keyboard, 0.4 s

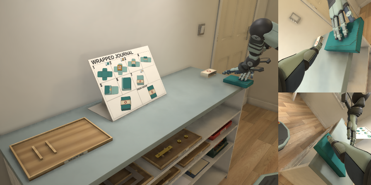R 730 522 1397, 0 100 0, -72 0 -70, 24, tips 47 87 63, 22 118 84, 4 129 85, -15 122 81. L 582 492 1280, -12 99 8, 24 11 -97, 25, tips 47 -87 62, 23 -120 82, 4 -129 86, -15 -122 81. Base. Camera 1397, 0 40 91, 100 0 0

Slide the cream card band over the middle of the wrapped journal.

R> x1 middle 0 -1 2 L> a28 f5 w51 i3 e7 l2
